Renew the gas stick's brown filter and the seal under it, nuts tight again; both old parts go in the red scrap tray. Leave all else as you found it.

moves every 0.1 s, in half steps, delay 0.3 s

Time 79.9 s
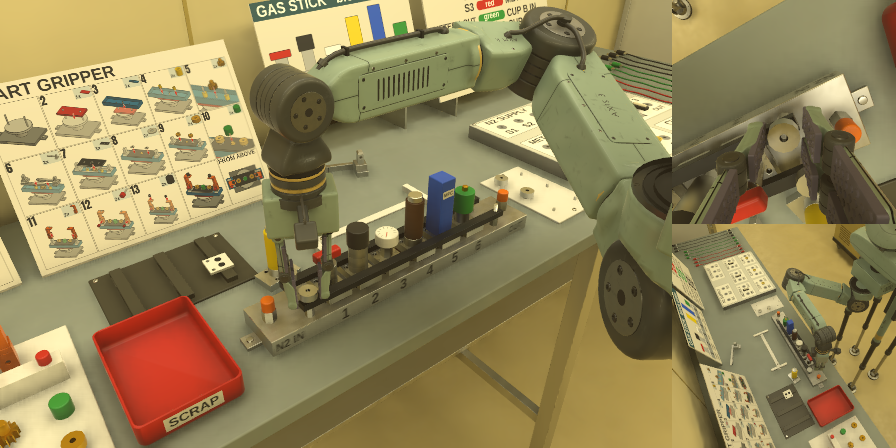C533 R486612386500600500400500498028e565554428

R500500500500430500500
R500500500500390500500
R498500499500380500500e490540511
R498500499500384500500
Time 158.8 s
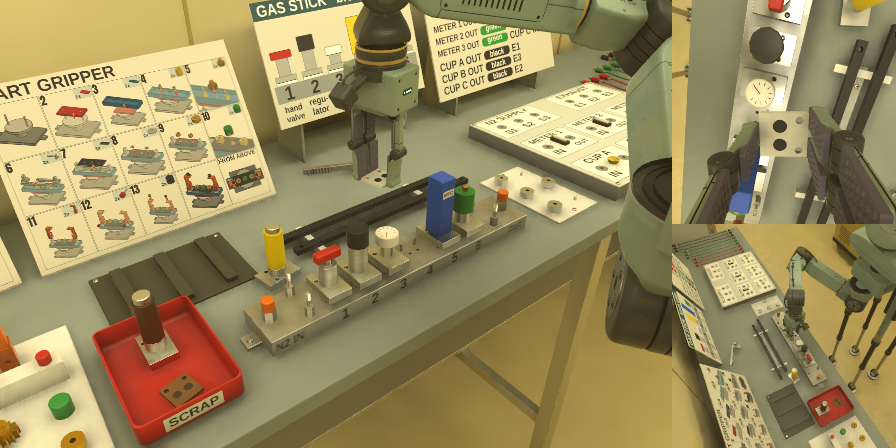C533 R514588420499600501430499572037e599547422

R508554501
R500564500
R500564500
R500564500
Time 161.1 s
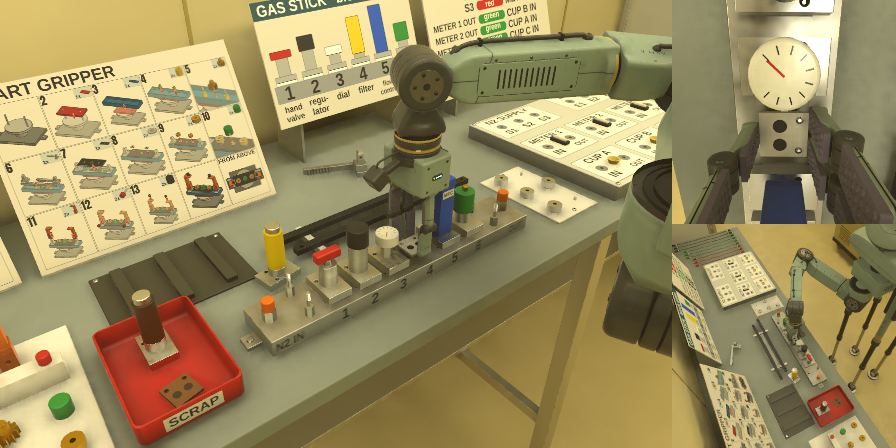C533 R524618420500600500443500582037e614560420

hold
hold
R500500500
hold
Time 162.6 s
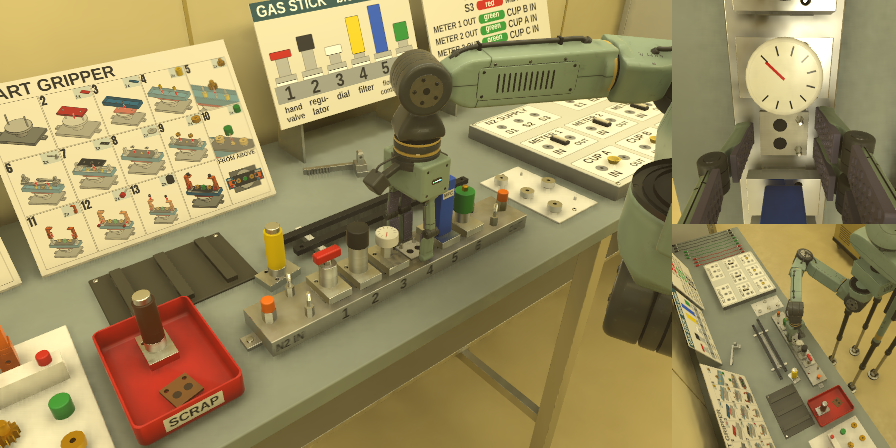C533 R524619420500600500443500582047e614560421

R500408500
R498398499498498499500e490452486
R498406499
R490432499500490500495
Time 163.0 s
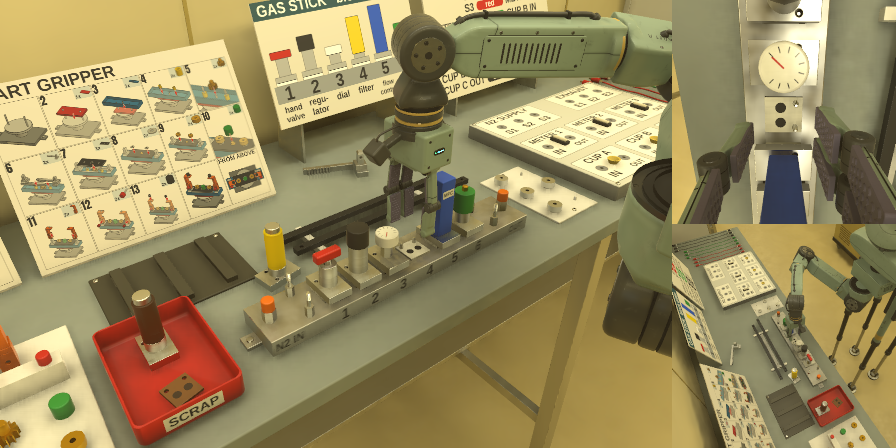C533 R524606420500600500443500582047e614556419

R469464498500472500500
R447494494500450500500
R422512492501426498500
R404520490501408498500e396528544
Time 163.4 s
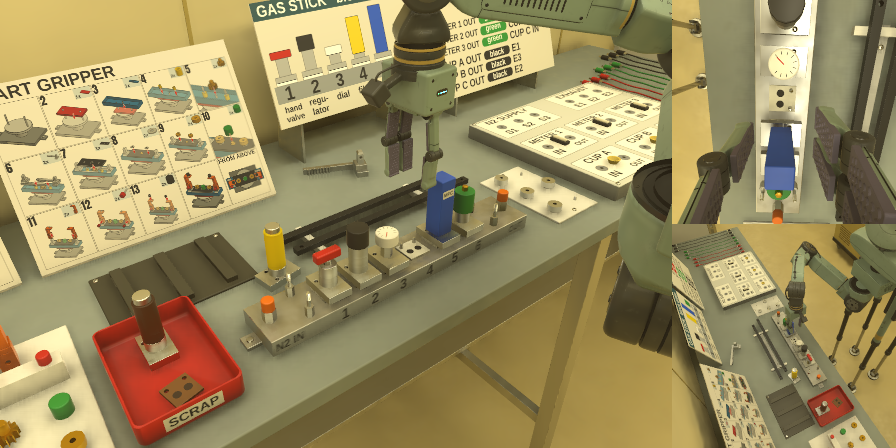C533 R522588420499600500438499578046e611548417

R395524486500400500500e389530537
R393524486499398502500e388534529
R393526486499396502500e394510512
R396526487502400501500e402502502
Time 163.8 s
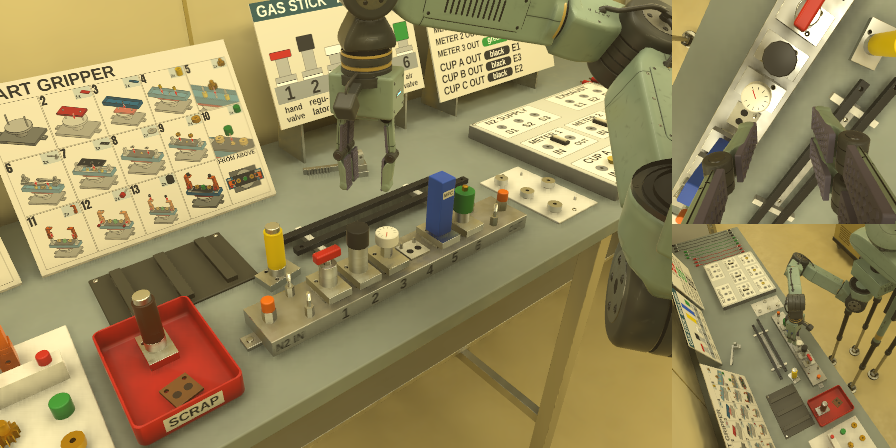C533 R504590418501600500405501530042e593552425

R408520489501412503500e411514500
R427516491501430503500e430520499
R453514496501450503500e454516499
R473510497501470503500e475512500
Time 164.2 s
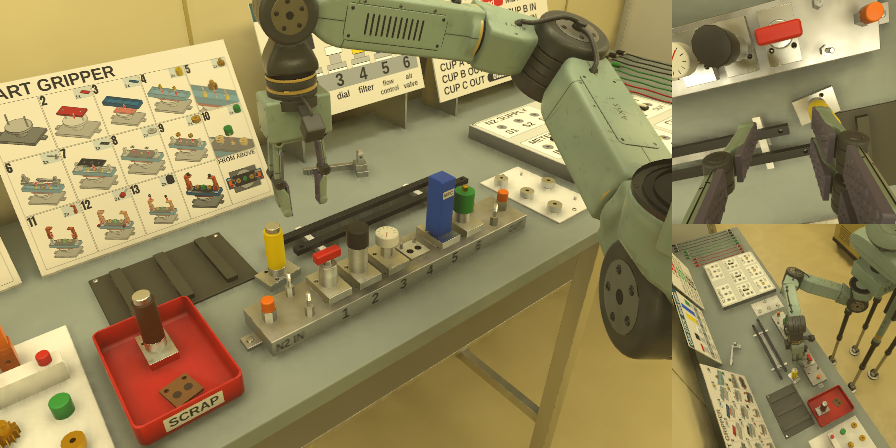C533 R481595415501600500410501456042e570555429

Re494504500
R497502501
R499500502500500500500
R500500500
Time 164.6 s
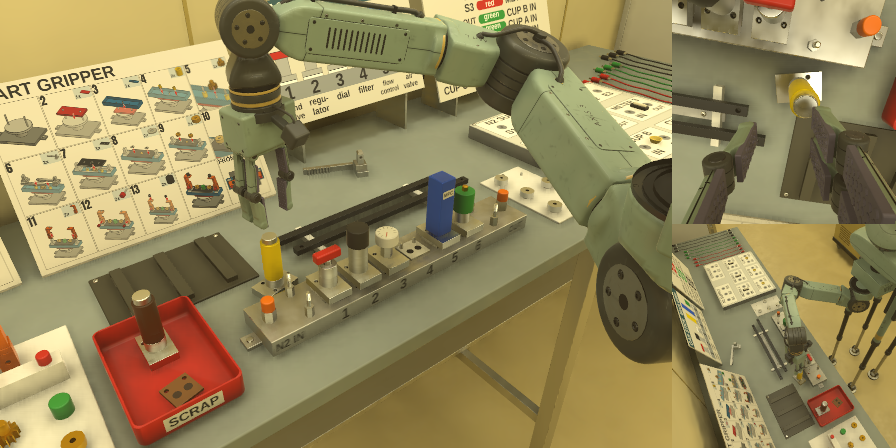C533 R472598414501600500429500429042e558559429

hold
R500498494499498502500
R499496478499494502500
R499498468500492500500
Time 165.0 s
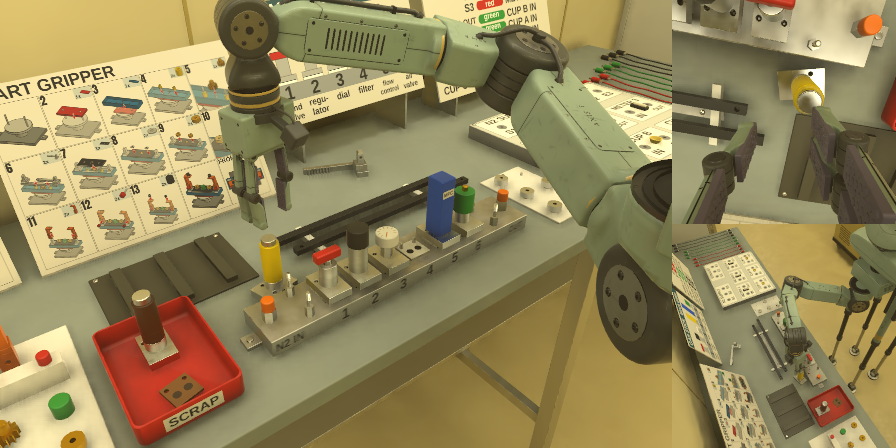C533 R472598414501600500429500429042e558559429

R499506466500490500500
R500520477500492500500
R500540489
R499554497e504518506
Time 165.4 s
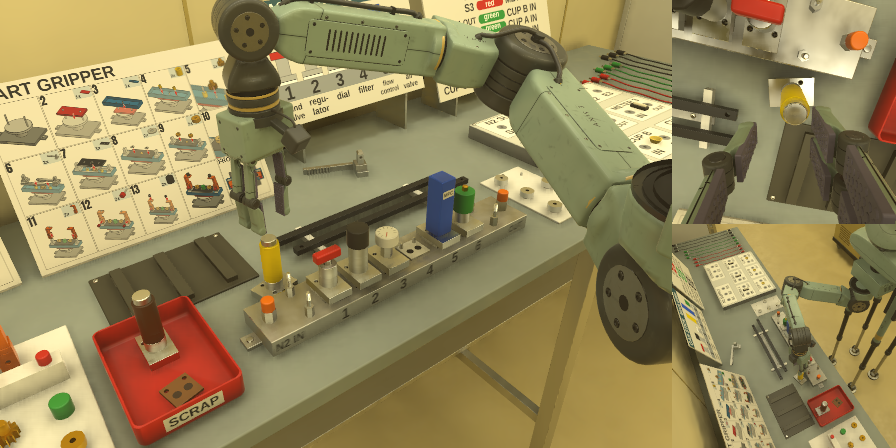C533 R472598409500600500433500426042e557559429

R500554500e504520506
R502546501
R500540500
R500530500
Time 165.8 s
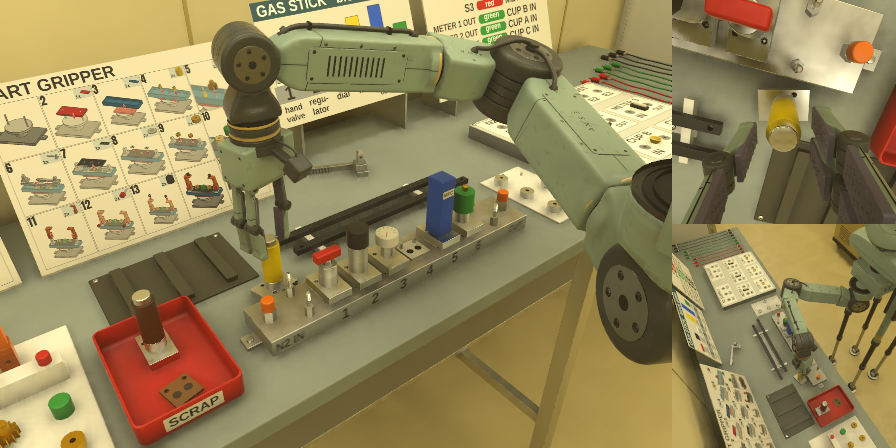C533 R471607407500600500435500424042e557562430

R501514498
R500504500500500500472
hold
R500500500
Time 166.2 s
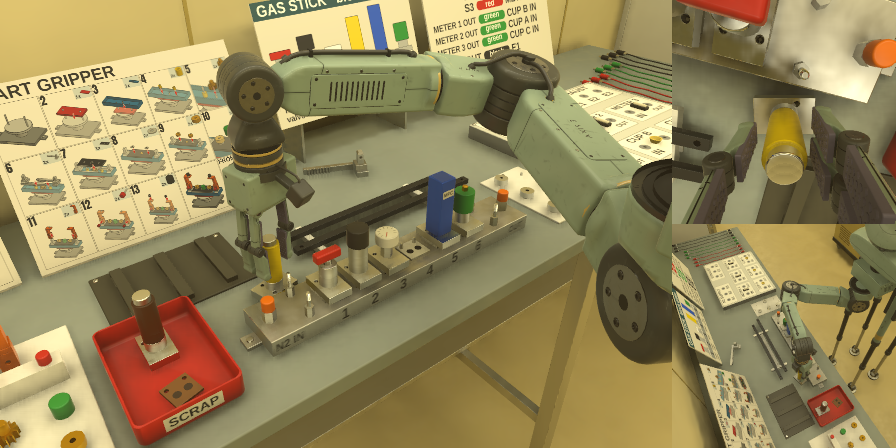C533 R472615407500600500435500424042e558567431

hold
hold
hold
hold
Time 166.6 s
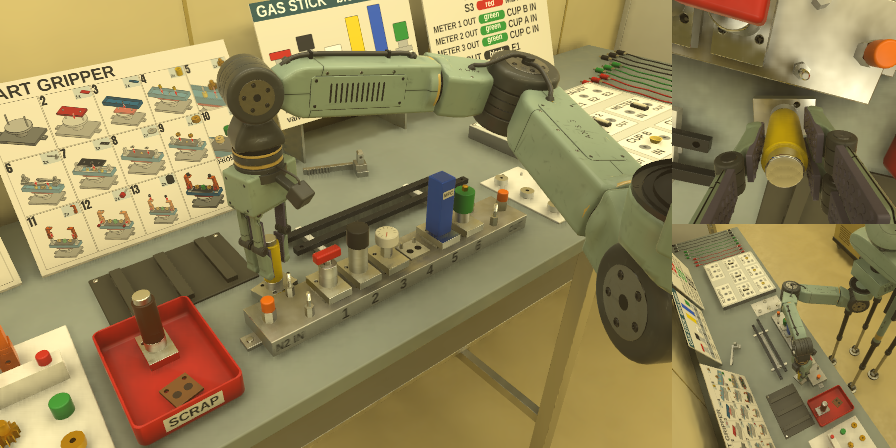C533 R472615407500600500435500424027e558567431

hold
hold
hold
R500482500
